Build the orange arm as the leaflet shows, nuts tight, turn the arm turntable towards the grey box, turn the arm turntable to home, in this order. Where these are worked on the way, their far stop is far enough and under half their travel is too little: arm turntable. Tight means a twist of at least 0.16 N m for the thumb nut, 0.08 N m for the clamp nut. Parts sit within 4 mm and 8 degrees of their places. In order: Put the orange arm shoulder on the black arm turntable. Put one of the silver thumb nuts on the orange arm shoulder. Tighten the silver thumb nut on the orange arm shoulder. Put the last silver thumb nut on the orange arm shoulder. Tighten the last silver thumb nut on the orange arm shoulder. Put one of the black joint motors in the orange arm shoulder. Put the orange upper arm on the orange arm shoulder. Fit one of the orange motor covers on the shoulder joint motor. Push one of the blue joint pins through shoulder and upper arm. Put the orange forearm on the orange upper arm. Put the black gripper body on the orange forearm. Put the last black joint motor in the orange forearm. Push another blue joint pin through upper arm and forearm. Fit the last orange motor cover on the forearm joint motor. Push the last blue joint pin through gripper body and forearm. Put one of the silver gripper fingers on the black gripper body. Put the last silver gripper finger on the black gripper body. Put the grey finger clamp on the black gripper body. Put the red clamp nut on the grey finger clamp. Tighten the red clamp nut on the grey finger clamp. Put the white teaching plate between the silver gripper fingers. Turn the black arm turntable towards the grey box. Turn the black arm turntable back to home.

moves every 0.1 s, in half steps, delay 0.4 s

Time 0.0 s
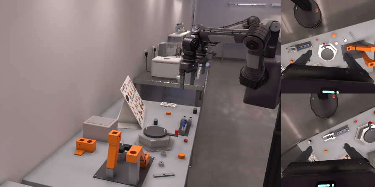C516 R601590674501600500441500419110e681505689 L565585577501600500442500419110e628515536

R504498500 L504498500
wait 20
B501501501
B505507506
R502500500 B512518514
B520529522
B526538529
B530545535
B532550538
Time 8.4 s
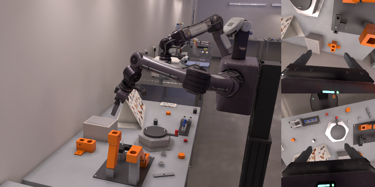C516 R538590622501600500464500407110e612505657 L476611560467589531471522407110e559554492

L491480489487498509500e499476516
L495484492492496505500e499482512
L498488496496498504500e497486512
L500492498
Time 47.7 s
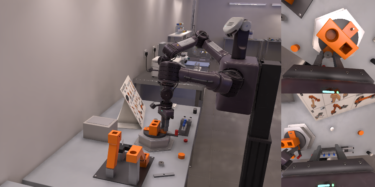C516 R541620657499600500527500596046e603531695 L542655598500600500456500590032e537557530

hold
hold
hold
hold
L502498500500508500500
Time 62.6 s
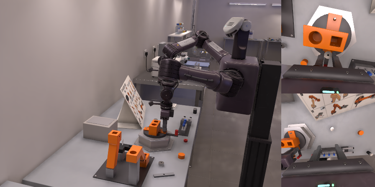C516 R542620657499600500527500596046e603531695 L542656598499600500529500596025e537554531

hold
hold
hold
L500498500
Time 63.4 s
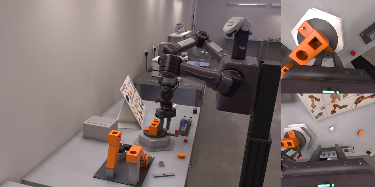C516 R542620657499600500527500596046e603531695 L542656598499600500589500546031e538549533

L502498500500454500500
L502498500500408500500
L502500498500394500500e496518498
L502500498500394502500
L502498500500394500500
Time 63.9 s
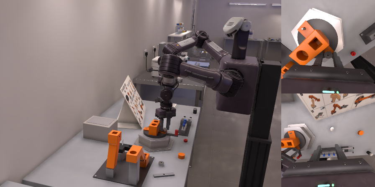C516 R542620657499600500527500596046e603531695 L542656598499600500586500551031e538549533

L502498500500394500500
L502498500500392500500e498516498
L502500500500400500500e498512498
L502498498500440500500
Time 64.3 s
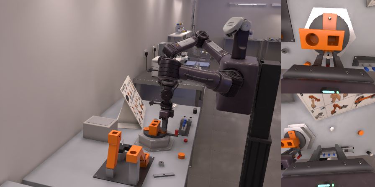C516 R541620657499600500527500596046e603531695 L542656598499600500522500597031e537553532

L502498500500480500500
hold
L502500500500500500491
hold
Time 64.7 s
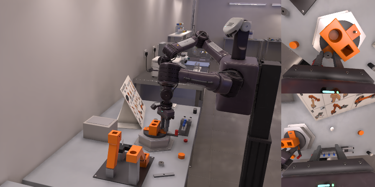C516 R542620657499600500527500596046e603532695 L542656598500600500449500586031e537557530

hold
hold
hold
L502498500
L502498500500508502500
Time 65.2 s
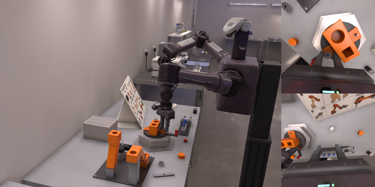C516 R541620657499600500527500596046e603532695 L542656598500600500446500584031e537558530

L502498500500546502496
L502498500500588500500
L502498500500604500500e501482508
L502498500500606500500e503478510
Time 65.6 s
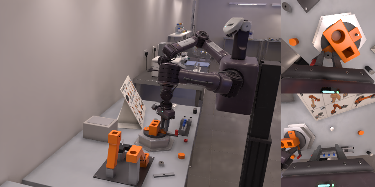C516 R541620657499600500527500596046e603532695 L542656598500600500447500585026e537558530

L502498500500606500500e503480510
L502498500500606500500
L502498498498608500500
L502498498500600500515
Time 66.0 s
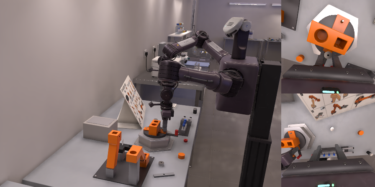C516 R541620657499600500527500596046e603531695 L542656598499600500509500600025e537555531

L502498498500560500506
L502498498500520502500
hold
hold
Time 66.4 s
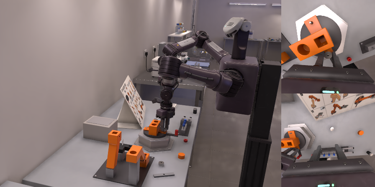C516 R541620657499600500527500596046e603531695 L542656598499600500579500561025e538551533

hold
L500500500
hold
L502500500500492500500
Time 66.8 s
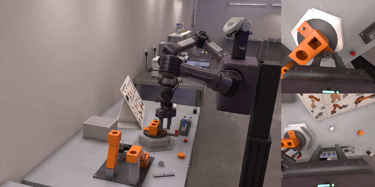C516 R542620657499600500527500596046e603531695 L542656598499600501589501546038e538550533

L504498500500454500500e500504504
L502498500500414500500e498512500
L502498498500396500500e496518496
L502498498500394500500e494520494
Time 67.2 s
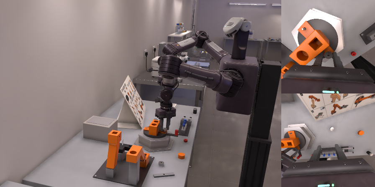C516 R541621657499600500527500596046e603531695 L542656598499600500588501547031e538550533

L502498500500394500500e496520496
L502500500500394500500e496520496
L502500500500392500500e496520496
L502498500500400500500e496516498
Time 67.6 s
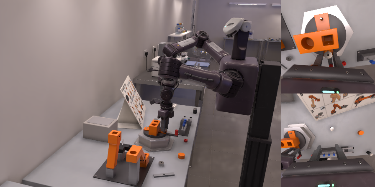C516 R542620657499600500527500596046e604532695 L542656598499600500542501591031e538552532

L502498500500440500500
L502500500500480502500
hold
L504498498500500500491
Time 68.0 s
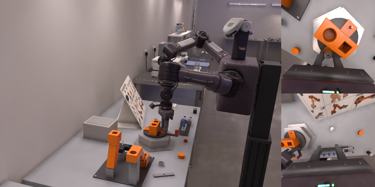C516 R541620657499600500527500596046e604532695 L542656598500600499462500592031e537556531

hold
L502498500
hold
L502500500500508500500
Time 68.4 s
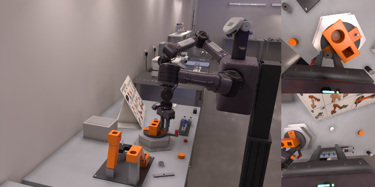C516 R541621657499600500527500596046e603532695 L542656598499600499446500584031e537558530

L502500500500546500496
L502498500500588500500
L502498500500604500500e503482508
L502498500500606500500e503478510
